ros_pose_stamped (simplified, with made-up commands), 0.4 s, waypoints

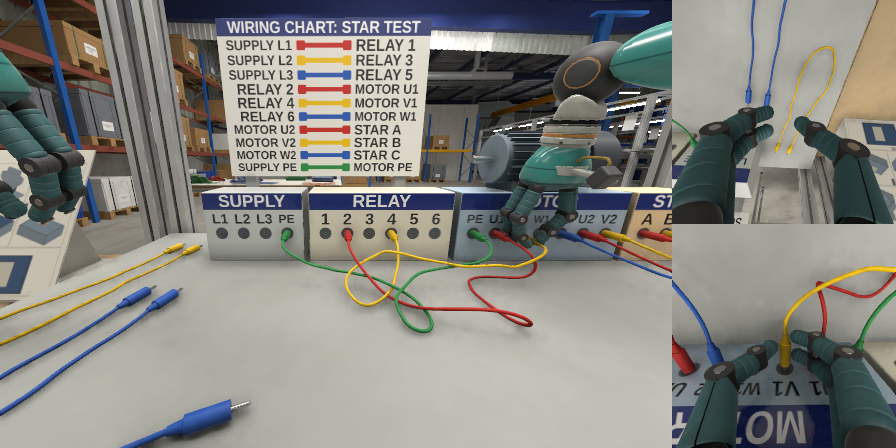R 587 -331 59, 15 0 -99, -3 100 -1, 14, tips 0 -16 146, 12 15 147, -12 15 147. L 437 307 143, 22 -1 -98, -1 100 -1, 22, tips 0 20 145, 12 -19 147, -12 -19 146. Base. Head 0 15. Camera 199 0 184, 97 0 -26, 0 -100 0
right_pose: {position: {x: 0.5866, y: -0.3313, z: 0.0594}, orientation: {x: -0.016, y: 0.997, z: -0.001, w: 0.075}}
right_gripper: {position: 0.0136}
right_thumb: {thumb_x: 0.0000, thumb_y: -0.0156, thumb_z: 0.1458}
right_index: {index_x: 0.0115, index_y: 0.0150, index_z: 0.1468}
right_middle: {middle_x: -0.0115, middle_y: 0.0151, middle_z: 0.1466}
left_pose: {position: {x: 0.4367, y: 0.3066, z: 0.1430}, orientation: {x: -0.003, y: 0.994, z: -0.004, w: 0.109}}
left_gripper: {position: 0.0223}
left_thumb: {thumb_x: 0.0000, thumb_y: 0.0202, thumb_z: 0.1454}
left_index: {index_x: 0.0115, index_y: -0.0193, index_z: 0.1467}
left_middle: {middle_x: -0.0115, middle_y: -0.0192, middle_z: 0.1465}
base: {forward: 0.0000, left: 0.0000, turn_left: 0.000}
head: {pan: 0.000, tilt: 0.258}

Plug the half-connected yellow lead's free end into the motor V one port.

right_pose: {position: {x: 0.5875, y: -0.3297, z: 0.0597}, orientation: {x: -0.016, y: 0.997, z: -0.001, w: 0.074}}
right_gripper: {position: 0.0000}
right_thumb: {thumb_x: 0.0000, thumb_y: -0.0103, thumb_z: 0.1458}
right_index: {index_x: 0.0115, index_y: 0.0102, index_z: 0.1469}
right_middle: {middle_x: -0.0115, middle_y: 0.0106, middle_z: 0.1465}
left_pose: {position: {x: 0.4371, y: 0.3065, z: 0.1425}, orientation: {x: -0.004, y: 0.994, z: -0.004, w: 0.105}}
left_gripper: {position: 0.0225}
left_thumb: {thumb_x: 0.0000, thumb_y: 0.0196, thumb_z: 0.1452}
left_index: {index_x: 0.0115, index_y: -0.0185, index_z: 0.1466}
left_middle: {middle_x: -0.0115, middle_y: -0.0193, middle_z: 0.1464}
base: {forward: 0.0000, left: 0.0004, turn_left: 0.000}
